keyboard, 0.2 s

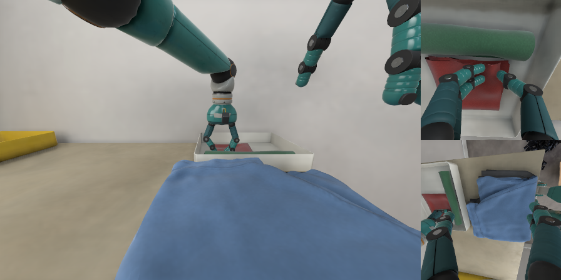R 152 -26 189, 1 98 18, 1 18 -98, 126, tips 0 -75 146, 12 74 147, -12 74 146. L 35 152 462, 0 100 5, -100 0 0, 20, tips 0 19 146, 12 -18 146, -12 -18 147. Base. Head 0 14. Camera 178, 0 25 97, 100 0 0

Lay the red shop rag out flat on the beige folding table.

L> d2 s1 x12 thumb 0 -6 -3 index 0 5 -2 middle 0 5 -2
